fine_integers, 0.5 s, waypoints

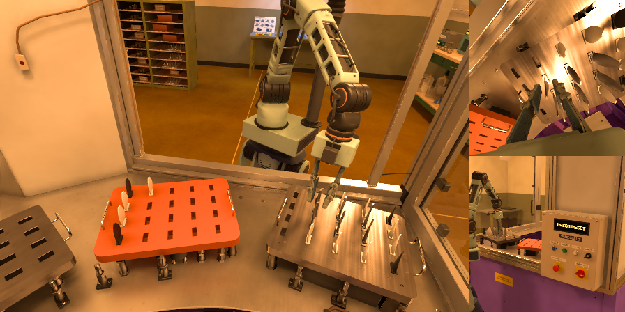R 363 368 155, 12 0 -99, -8 100 -1, 30. Base. Camera 946 520 637, -66 -52 -54, -63 77 3
36292,36820,15461,-1150,30159,-25,2997,0,0,0

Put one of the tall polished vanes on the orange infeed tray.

36295,36825,15442,-1154,30156,-19,0,-5,-8,3
